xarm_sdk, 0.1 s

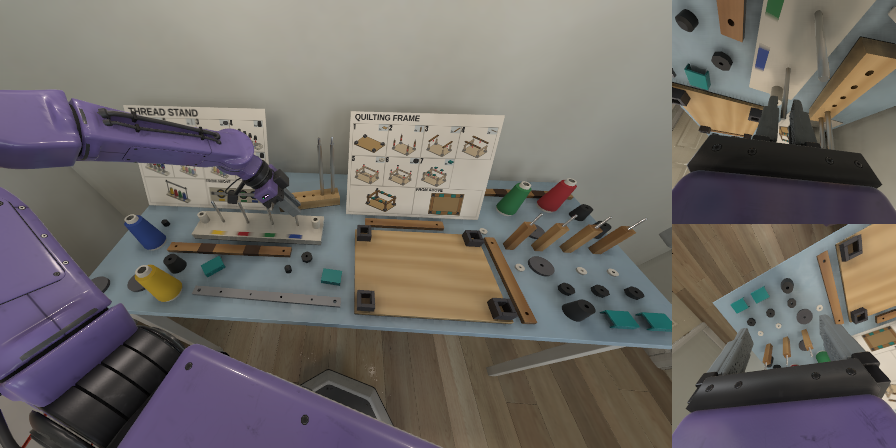R 491 -462 1061, 0 0 -100, 0 100 0, 94. L 498 272 897, 22 -44 -87, 89 45 0, 19. Base. Camera 123 25 1342, 61 21 -76, 32 -95 0
right.set_servo_cartesian([490.7, -462.0, 1061.3, 180.0, 0.0, 180.0])
right.set_gripper_position(850)
left.set_servo_cartesian([497.6, 271.9, 896.7, -179.8, 29.8, 117.1])
left.set_gripper_position(172)
base.move(0.0, 0.0, 0.0)

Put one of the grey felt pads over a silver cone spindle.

right.set_servo_cartesian([490.5, -462.1, 1061.3, 180.0, 0.0, 180.0])
left.set_servo_cartesian([496.8, 271.6, 918.6, -179.9, 29.8, 117.0])
